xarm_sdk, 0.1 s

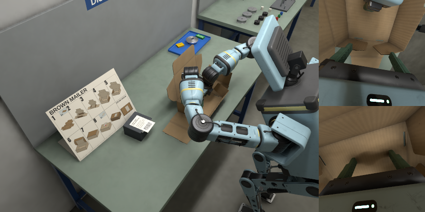R 552 38 16, 17 0 -98, 0 -100 0, 95. L 530 192 103, -11 2 -99, -99 5 12, 107. Base. Camera 82 1071 1102, 42 -55 -72, -81 -59 -2
right.set_servo_cartesian([551.8, 37.8, 16.2, -180.0, -10.0, -0.2])
right.set_gripper_position(730)
left.set_servo_cartesian([530.1, 192.1, 103.5, 173.4, 0.6, -93.1])
left.set_gripper_position(830)
base.move(0.0, 0.0, 0.0)

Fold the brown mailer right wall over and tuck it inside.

right.set_servo_cartesian([555.8, 35.9, -0.8, -180.1, -9.9, -1.3])
right.set_gripper_position(731)
left.set_servo_cartesian([531.7, 191.9, 92.5, 172.3, 0.3, -93.7])
left.set_gripper_position(780)
base.move(0.1, 0.0, 0.0)
